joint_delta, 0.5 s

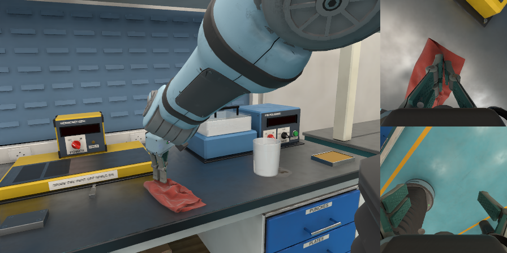R joints 68 21 46 9 -115 -16, 521 -387 180, 0 0 -100, 0 -100 0, 120. L joints 42 44 45 29 -83 50, 435 582 43, 15 14 -98, 98 -18 12, 2. Torso joints 343. Camera -171 233 339, 90 37 -21, 37 -93 -4

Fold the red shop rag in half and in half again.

L514468461466543421499
